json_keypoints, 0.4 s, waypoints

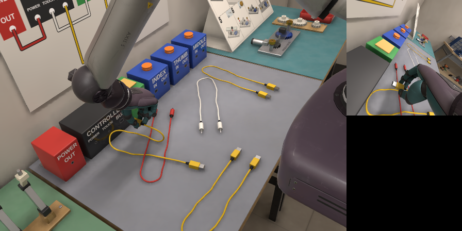R 550 76 868, 6 -4 -100, 7 -100 5, 8, tips 15 34 124, 24 58 125, 6 57 125, -10 43 56, -22 41 51. Base. Camera 43 451 1394, 55 -54 -64, -75 -66 -8
{"arm": {"points": [542.2, 81.0, 987.4, 548.7, 90.0, 867.1, 550.7, 62.0, 868.4], "thumb": [15.3, 34.4, 123.7], "index": [24.4, 58.2, 125.1], "middle": [5.9, 56.6, 124.8], "ring": [-9.9, 43.3, 55.8], "little": [-21.8, 41.4, 51.3]}, "base": [0.0, 0.0, 0.000]}

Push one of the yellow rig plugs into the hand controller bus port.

{"arm": {"points": [556.6, 80.9, 967.4, 561.0, 85.1, 847.1, 560.7, 65.1, 848.0], "thumb": [17.3, 49.9, 118.5], "index": [22.6, 49.7, 122.2], "middle": [6.1, 49.1, 121.3], "ring": [-10.0, 42.7, 55.9], "little": [-21.4, 41.4, 51.3]}, "base": [-0.2, -0.3, 0.000]}
